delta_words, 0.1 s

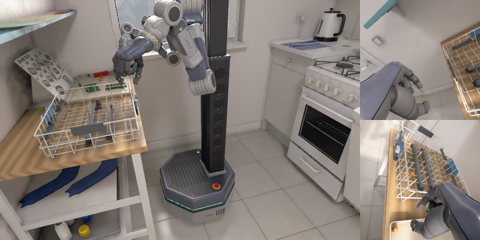R -325 372 1202, 0 100 0, -28 0 -96, 13, tips 15 27 124, 15 66 126, 7 44 74, -10 40 66, -21 39 59. L -177 231 667, -17 98 -4, 86 17 49, 17, tips 15 -24 124, 15 -69 125, 6 -43 75, -10 -41 66, -21 -40 59. Base. Camera 1328, -3 50 87, 100 6 0

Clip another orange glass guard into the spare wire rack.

R left 1 down 28 away 23 ccw 2 close 1t500500500i500500500m500500500r500500500l500500500 L right 0 close 1t500500500i500500500m500499501r500500500l500500500 B500500500
